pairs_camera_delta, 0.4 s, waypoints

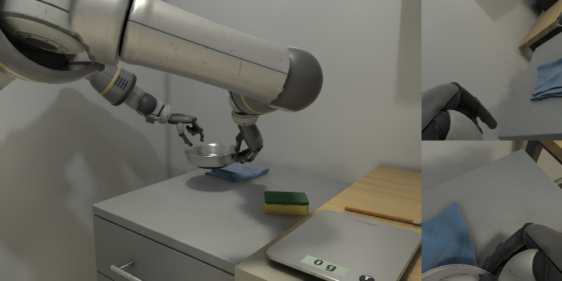R 73 34 989, -49 62 61, 82 56 9, 0, tips 13 34 104, 18 44 105, 4 46 105, -11 44 102, -24 42 92. L -49 2 1224, 42 89 19, -91 41 8, 15, tips 12 -20 105, 13 -59 105, 5 -36 62, -8 -34 55, -18 -33 50. Camera 1046, 0 -98 -20

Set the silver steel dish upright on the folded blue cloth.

R: position x=+46 y=-13 z=+61 rotation rx=-0.2 ry=+2.8 rz=+1.4 thumb thumb_x=+5 thumb_y=+31 thumb_z=-18 index index_x=-2 index_y=-18 index_z=-10 middle middle_x=+0 middle_y=-9 middle_z=-5 ring ring_x=+1 ring_y=-3 ring_z=-1 little little_x=+0 little_y=+0 little_z=+0 | L: position x=+0 y=+0 z=+0 grip=-1 thumb thumb_x=+0 thumb_y=+0 thumb_z=+0 index index_x=+0 index_y=+0 index_z=+0 middle middle_x=+0 middle_y=+0 middle_z=+0 ring ring_x=+0 ring_y=+0 ring_z=+0 little little_x=+0 little_y=+0 little_z=+0
